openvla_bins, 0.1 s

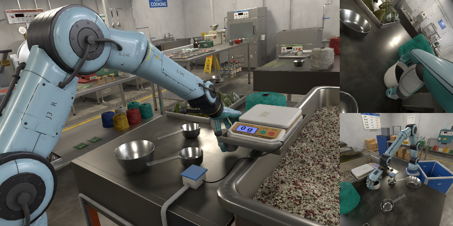R 218 104 932, 31 91 27, 54 -40 74, 70, tips 18 9 148, 25 96 150, 5 98 149, -15 93 145, -33 94 130. Camera 474, -12 -94 -33

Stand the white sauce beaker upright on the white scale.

127 127 128 128 128 128 124 128 128 128 128 128 128 128 128 128 128 128 128 128 128 128
